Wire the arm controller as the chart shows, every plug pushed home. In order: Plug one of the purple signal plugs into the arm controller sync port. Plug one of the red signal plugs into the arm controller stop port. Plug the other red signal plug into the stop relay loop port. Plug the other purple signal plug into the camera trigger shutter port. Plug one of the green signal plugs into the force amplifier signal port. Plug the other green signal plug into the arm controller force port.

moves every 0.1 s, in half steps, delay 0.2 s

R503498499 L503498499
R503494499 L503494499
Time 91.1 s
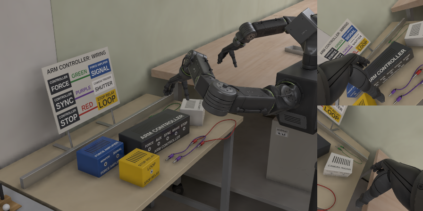C522 R586648749500600500425500566081t513490603i518589604m503590605r489590602l476588586e678601752 L520654654500600500575500434081t513510603i518411604m503410605r489410602l476412586e551621565

R503482499e497484501 L503480499e499482502
R503464499e497466501 L503464499e499464502
R503448499e498452499 L503446499e499448502
R503440499e498448499 L503438499e500446504
R503440499e498450499 L503440499e500446504
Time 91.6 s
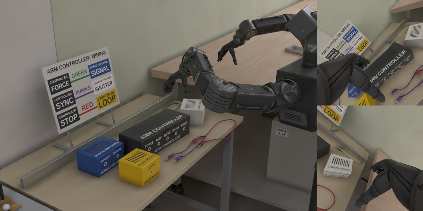C522 R586644749500600500425500566081t513490603i518589604m503590605r489590602l476588586e678598751 L520649654500600500575500434081t513510603i518411604m503410605r489410602l476412586e551619565

R503446499e498452499 L503448499e499450502
R503452499e499454502 L503454499e499452502
R503452499e499452502 L503452499e499450502
R503454499e499452502 L503454499e499450502
R503464499e499456502 L503464499e499454502
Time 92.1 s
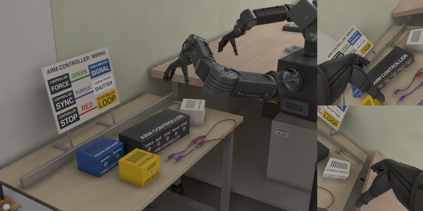C522 R586632749500600500425500566081t513490603i518589604m503590605r489590602l476588586e678587751 L520637654500600500575500434081t513510603i518411604m503410605r489410602l476412586e551607565

L503480499
hold
hold
hold
hold
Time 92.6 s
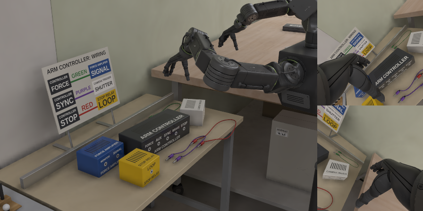C522 R586626749500600500425500566081t513490603i518589604m503590605r489590602l476588586e678579751 L520632654500600500575500434081t513510603i518411604m503410605r489410602l476412586e551599565

hold
B500501500
B499506499
B498514498
B496523496
B495533495
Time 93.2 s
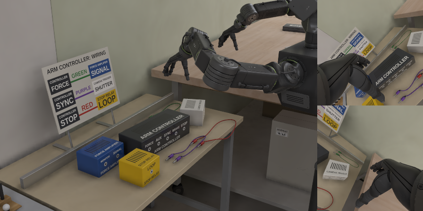C522 R585626749500600500425500567081t513490603i518589604m503590605r489590602l476588586e677579751 L519631654500600500575500434081t513510603i518411604m503410605r489410602l476412586e550599564

B494541494
L498500492 B493548492
B492553491
B491557491
B491559491
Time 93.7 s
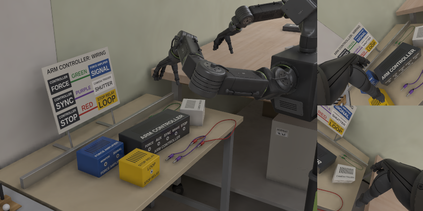C522 R576626732500600500427500568081t513490603i518589604m503590605r489590602l476588586e669579734 L508632639500600500573500432081t513510603i518411604m503410605r489410602l476412586e538600550

B491561490
B491560490
B491558491
B492554492
B493549492
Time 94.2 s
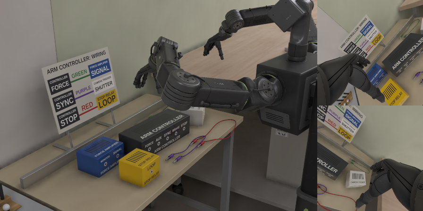C522 R561626707500600500430500571081t513490603i518589604m503590605r489590602l476588586e655579706 L489632616500600500571500429081t513510603i518411604m503410605r489410602l476412586e517599528

R507500504 B494543493
B494535494
B495526496
B497517497
B499508499
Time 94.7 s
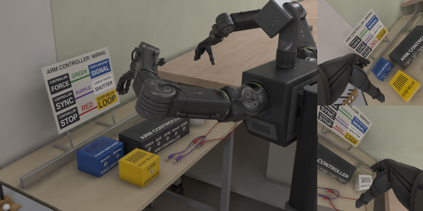C522 R550626689500600500431500573081t513490603i518589604m503590605r489590602l476588586e643579685 L475632601501600500569500427081t513510603i518411604m503410605r489410602l476412586e500599510

hold
hold
hold
hold
hold
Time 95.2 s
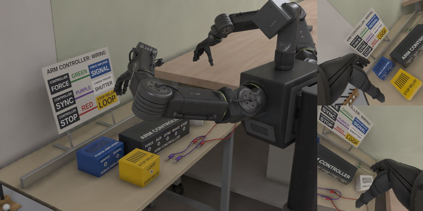C522 R549626688500600500432500573081t513490603i518589604m503590605r489590602l476588586e641579681 L474632599500600500568500427081t513510603i518411604m503410605r489410602l476412586e496599507

hold
hold
hold
hold
Li499500500m500511500r500504501
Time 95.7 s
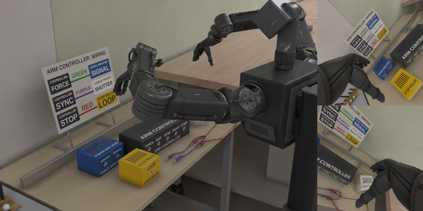C522 R548626687500600500432500573081t513490603i518589604m503590605r489590602l476588586e640579681 L474632599500600500569500427081t513510603i518411604m503410605r489410602l476412586e497599507

Li497500500m500533492r500524499l501513505
Li496500500m501548473r501551481l504539502
Li496500500m502540461r502550460l506553481
Lm502520466r503530456l504541462
Ll503517464
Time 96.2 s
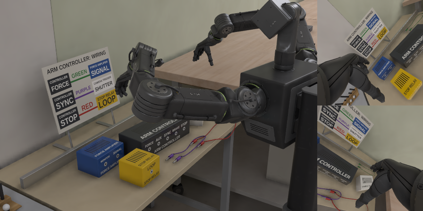C522 R548626687500600500432500573081t513490603i518589604m503590605r489590602l476588586e640579681 L474632599500600500569500427067t513510603i514411604m504452589r489449594l478439591e497599507

Ll501502482
Lr500499497
Lr500500499l501500498
Ri499500500m500489500r500496501 Lr500500499
Ri497500500m500467492r500476499l501487505
Ri496500500m501452473r501449481l504461502 Ll500500499
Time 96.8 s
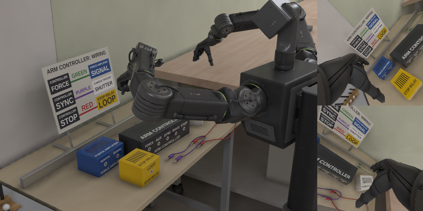C522 R548626687500600500432500573081t513490603i518589604m503589605r489590602l476588586e640579681 L474632599500600500569500427061t513511603i513412604m505463563r492466556l482468552e497599507

Ri496500500m502460461r502450459l506447481
Rm502480466r503470456l505459462
Rl503483464
Rl501498482 Ll500499499
Rr500501497
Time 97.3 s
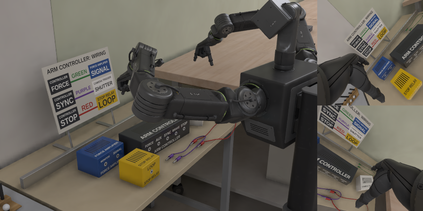C522 R548626687500600500432500573060t513490603i513588604m505537566r492533562l482532563e640579681 L474632599500600500569500427061t513511603i513412604m505463563r492466556l482468551e497599507

R500506496t500504501i500496501l500501497 L503504499500502500500t500496501i500505501
R494522490500498500500t500508501i500490497r500500499 L501516498500510500500t500492501i500510497
R485544479500496500500t500511496i500488492 L502532497500518500500t500489496i500512491
R475570468500494500500t500513490i500490489 L500550496500528500500t500487490i500509489
R466588459500494500500t500512487i500491488 L499564495502536501500t500488487i500509488
